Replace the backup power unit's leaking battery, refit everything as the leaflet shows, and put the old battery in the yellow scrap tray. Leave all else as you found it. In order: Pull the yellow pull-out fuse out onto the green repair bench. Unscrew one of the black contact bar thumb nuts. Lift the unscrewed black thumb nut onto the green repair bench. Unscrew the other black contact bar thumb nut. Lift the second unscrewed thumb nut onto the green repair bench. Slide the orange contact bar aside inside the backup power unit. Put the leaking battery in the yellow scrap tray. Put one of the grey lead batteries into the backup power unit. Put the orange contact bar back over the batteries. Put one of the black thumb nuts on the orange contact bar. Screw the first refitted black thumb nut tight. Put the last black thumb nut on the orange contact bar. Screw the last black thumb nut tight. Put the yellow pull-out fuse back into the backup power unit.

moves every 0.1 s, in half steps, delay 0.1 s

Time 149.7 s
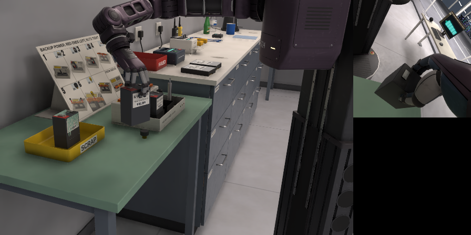C520 R474565483499600499580500439041t513513605i519567605m505566605r492535548l482534543e492510548

R521466529502462499500e502422487
R520468527502470499500e504422488
R517476519500480500500t503543482r500501499l500501499e506446494
hold
hold
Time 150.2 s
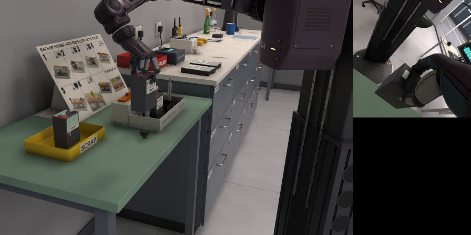C520 R479559490500600499594500467041t513513605i519567605m505566605r492535548l482534543e492495546

R502494499502500499500
hold
hold
B499498500
B497492500
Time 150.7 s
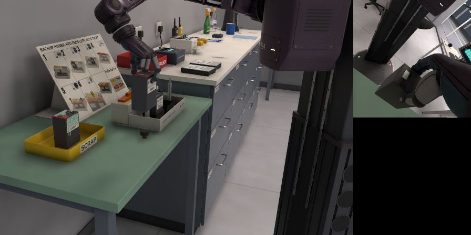C520 R479559491500600500595500468041t512513605i519567605m505566605r492536547l482535542e492494546

B494483500
B491474500
B488465501
B485458501
B482451501
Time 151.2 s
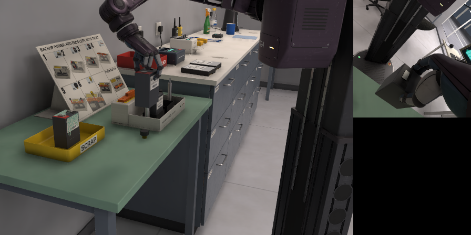C520 R480559501500600500595500468041t511513605i519567605m505567605r492536547l482535542e494494558

B481447500
B480443500
B479442501
B479441501
B479440501
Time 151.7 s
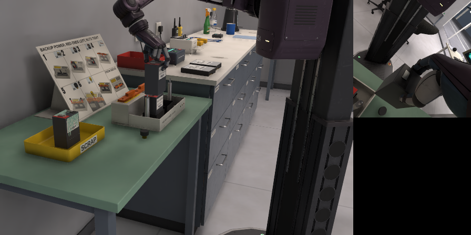C520 R485559533500600500595500468041t511513605i519567605m505567605r492536547l482535542e498494588

B479442501
B480446501
B483451500
B485456500
B487464500
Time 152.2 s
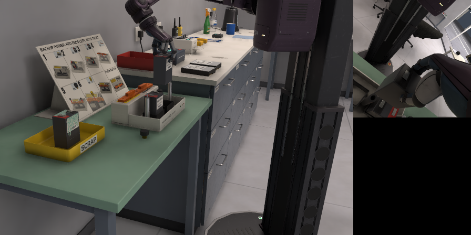C520 R489559565500600500595500468041t511513605i519567605m505567605r492536547l482535542e502494620

B489472501
R504492494 B493480501
B496488500
hold
hold
